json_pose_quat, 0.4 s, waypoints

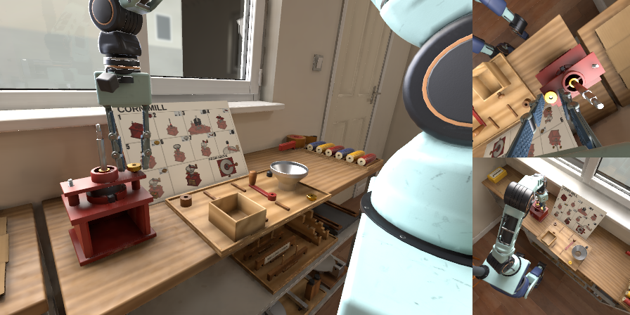R 551 9 172, -1 -1 -100, 60 80 -1, 36. Base. Camera 101 312 358, 49 -81 -32, -84 -53 5
{"arm": {"position": [0.551, 0.009, 0.172], "rotation": [0.001, -0.315, -0.949, 0.007], "gripper": 0.036}, "base": [0.000, 0.000, 0.000]}

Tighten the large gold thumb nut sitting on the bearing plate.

{"arm": {"position": [0.551, 0.009, 0.171], "rotation": [0.001, -0.316, -0.949, 0.007], "gripper": 0.000}}
